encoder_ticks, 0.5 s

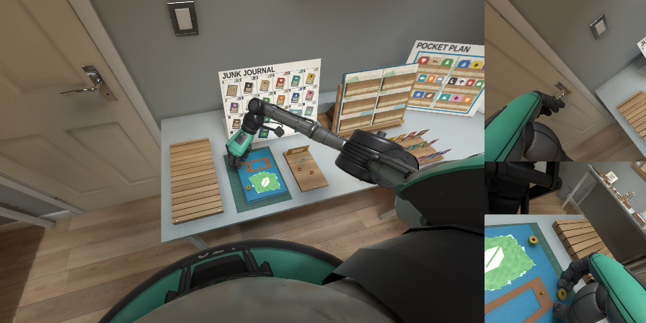R joints 48 27 -59 65 90 -84 -97, 449 -109 17, 1 0 -100, -53 85 0, 21, tips 15 29 125, 24 65 126, 6 65 125, -10 40 66, -22 39 59. L joints 103 70 -58 116 86 -102 43, 407 274 507, 0 0 -100, -100 0 0, 96, tips 15 12 123, 21 -106 124, 4 -106 125, -13 -107 122, -28 -104 102. Torso joints 360. Base. Head -14 54. Camera 83 -18 580, 54 -14 -83, -25 -97 1
2599,2354,1379,2786,3067,1096,941,21,15,29,125,24,65,126,6,65,125,-10,40,66,-22,39,59,3225,2844,1393,3366,3028,893,2537,96,15,12,123,21,-106,124,4,-106,125,-13,-107,122,-28,-104,102,360,0,0,2048,1886,2665

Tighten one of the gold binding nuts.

2648,2290,1345,2686,3057,1004,788,10,15,34,124,23,59,125,6,59,125,-10,40,66,-21,39,59,3225,2844,1393,3365,3028,894,2536,96,15,12,123,21,-106,124,4,-106,125,-13,-107,122,-28,-104,102,360,0,0,2048,1886,2665
